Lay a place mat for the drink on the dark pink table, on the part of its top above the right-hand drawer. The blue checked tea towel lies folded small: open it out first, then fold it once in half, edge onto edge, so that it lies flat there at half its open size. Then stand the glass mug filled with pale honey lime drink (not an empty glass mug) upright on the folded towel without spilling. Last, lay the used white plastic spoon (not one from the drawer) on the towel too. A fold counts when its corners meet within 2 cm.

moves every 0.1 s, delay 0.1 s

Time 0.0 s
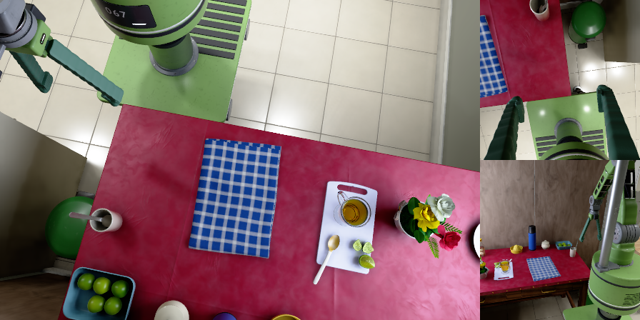C577 R414672328500600500402500520140e426515388

hold
R500502500
R500509500e500509500
R500517500e500518501
R500523500e500522500
R500526500e499523496
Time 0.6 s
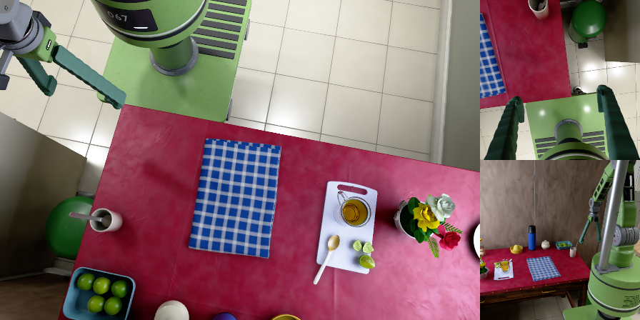C577 R414677328500600500402500520140e426519388

R500525500e499522497
R500521500e500521500
R500520500e500520501
R500519500e500520501
R500515500e501519504
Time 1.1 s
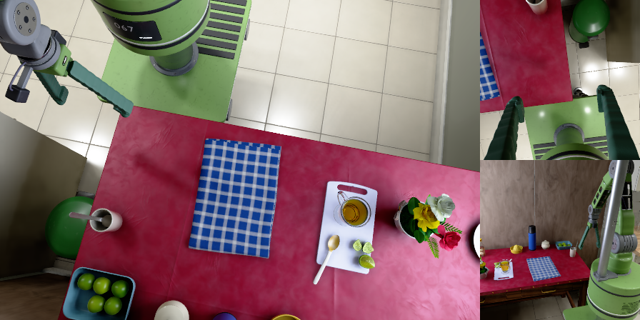C577 R414690328500600500402500520140e426531387

R500507500e501512505
hold
hold
hold
hold
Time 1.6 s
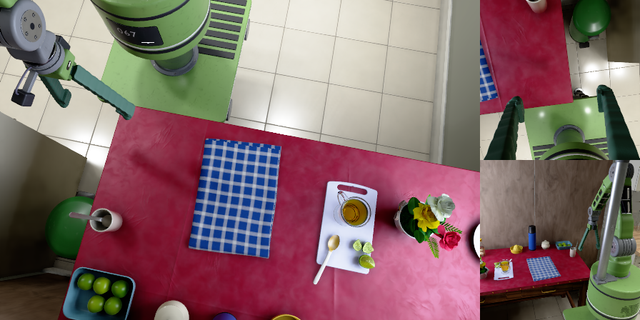C577 R414693328500600500402500520140e426536388

R509504498500505500460
R519507495500510500460
R528510492500513500460
R532512491500516500500
R534513491500517499500
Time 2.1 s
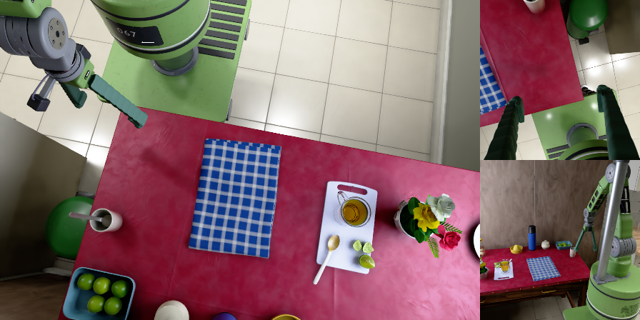C577 R423696325499600500407499536139e429537385

R535513491499517499460
R535512490499517499460
R535512490499518498460
R535513490499518498460
R535513491499517499460
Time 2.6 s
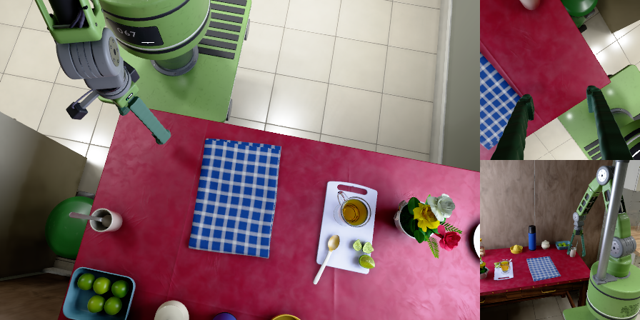C577 R442703320499600500424499564099e437541376

R535512491500517499460
R534512491500518498465
R534513490499518498500
R535513491499517499500
R535512491499517499500
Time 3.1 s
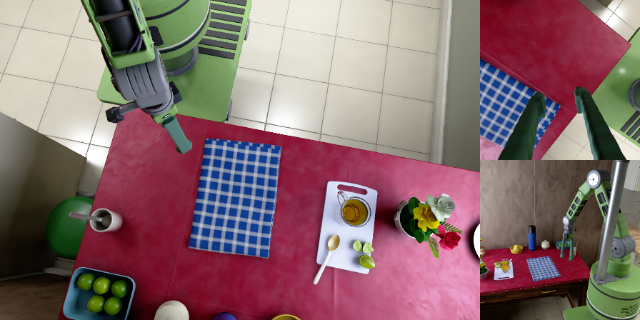C577 R461710315499600500449499586054e447547367

R535512490499517499500
R534512491500517499500
R535513491500518499500
R535513490499518498500
R534512490499517498500
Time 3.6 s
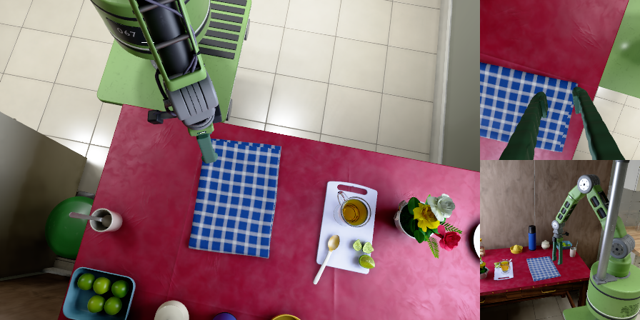C577 R481717310499600501481499598050e459555360

R534512491499517499500
R533512492499516499500
R527510493500513499500
R519507494500510499500
R511504497499506499500
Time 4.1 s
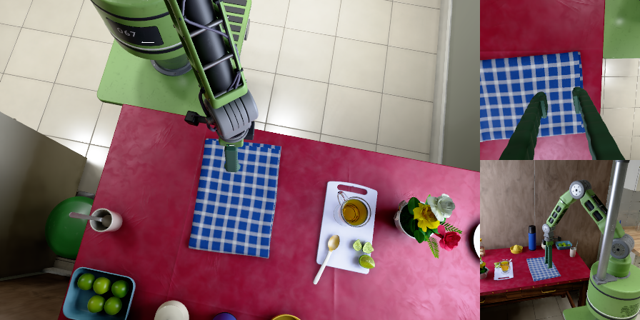C577 R497723305499600501510499600050e469563356

hold
hold
hold
R501510502
R503521503
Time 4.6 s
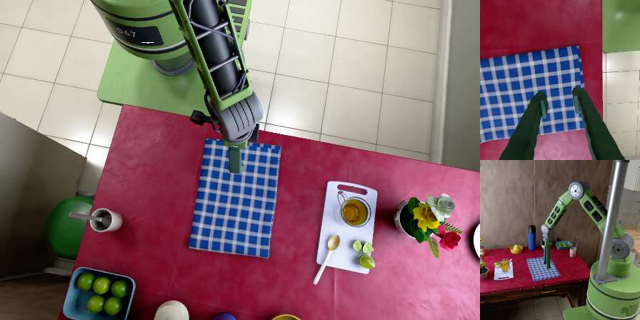C577 R499724305500600500513500599050e471564355

R504527504
R504528504
R503525505
R503522504
R502514502
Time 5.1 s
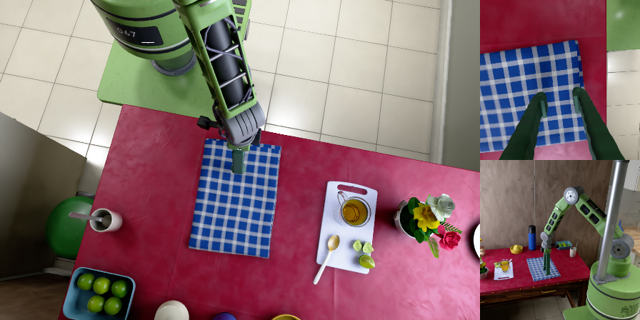C577 R501739307500600500513500599050e476572350

R500507501
R500504500
R500503500
R500503499
R500503500
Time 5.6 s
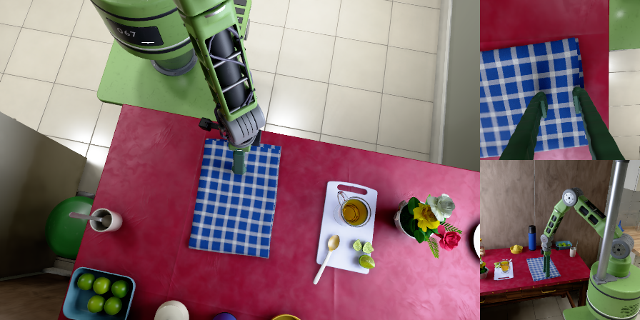C577 R501742307500600500513500599050e477576349

hold
R500502500
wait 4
R500503500
hold
R500503500
hold
R500504500
hold
hold
R500504500500500500490
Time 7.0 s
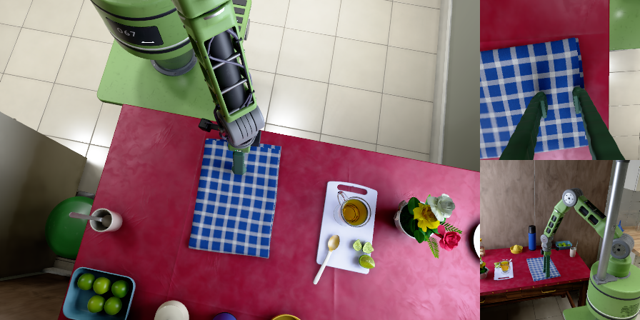C577 R501743307500600500513500599050e477576348

R500503500500500500490
R500503500499500500490
hold
R500504499499500500490
R499504499499500500490
